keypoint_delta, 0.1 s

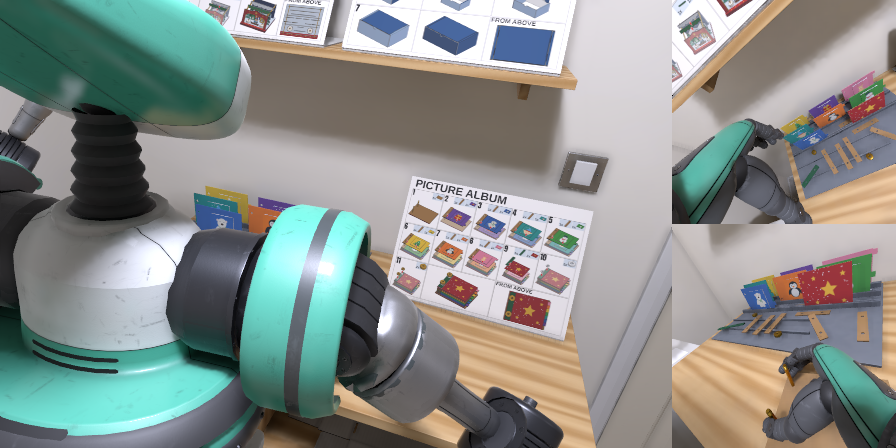R -94 636 769, -82 57 8, 11 1 99, 62, tips 15 8 124, 23 84 125, 6 87 125, -10 43 56, -22 42 51. L -304 241 918, 0 100 0, -22 0 -98, 96, tips 15 12 123, 21 -106 124, 4 -106 125, -13 -107 122, -28 -104 102. Base. Camera 679, 3 45 89, 100 -8 0

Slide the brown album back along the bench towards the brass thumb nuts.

R486504505501501514498500485t501514499i500495500m500490499r500500500l500500500 L500500500 B500500500
